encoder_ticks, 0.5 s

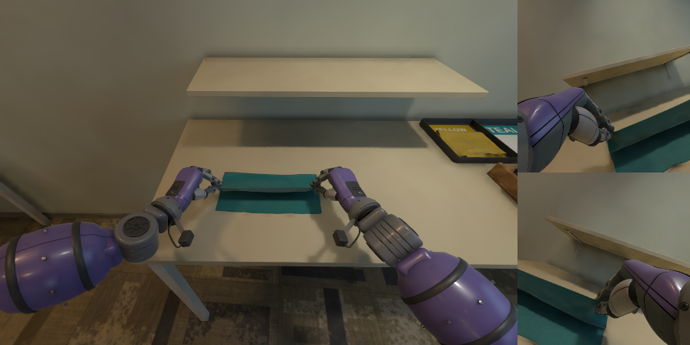R joints 29 38 -23 115 -3 -25 54, 546 -155 864, 59 33 -74, 78 2 63, 0, tips 15 40 125, 24 49 125, 8 49 127, -10 43 56. L joints 65 57 -74 113 -41 -34 120, 545 116 867, 56 -44 -70, -77 5 -64, 0, tips 15 -42 124, 25 -50 126, 6 -48 125, -10 -43 55. Torso joints 413. Base. Head 0 46. Camera 173 0 1295, 70 0 -72, 0 -100 0
2377,2483,1790,3354,2011,1758,2665,0,15,40,125,24,49,125,8,49,127,-10,43,56,2785,2691,1211,3334,1580,1660,3412,0,15,-42,124,25,-50,126,6,-48,125,-10,-43,55,413,0,0,2048,2049,2569

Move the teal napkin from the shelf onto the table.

2291,2449,1824,3352,1954,1814,2660,0,16,55,120,22,43,123,6,41,122,-10,43,56,2716,2691,1203,3326,1459,1640,3489,0,17,-55,120,22,-43,123,5,-42,122,-10,-42,56,413,0,0,2048,2049,2568
